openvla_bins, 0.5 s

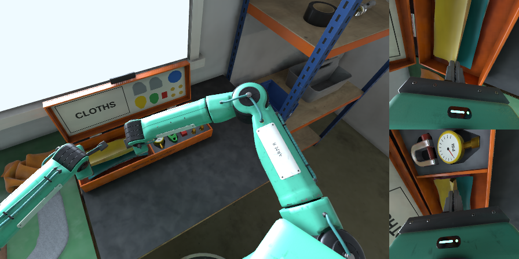R -241 64 906, -25 25 94, 43 89 -13, 2. L -416 138 838, -24 25 94, 43 90 -12, 2. Base. Camera 842, 6 -60 -80

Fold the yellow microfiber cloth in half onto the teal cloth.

136 152 132 115 132 123 4 136 152 134 114 134 123 4 128 128 128
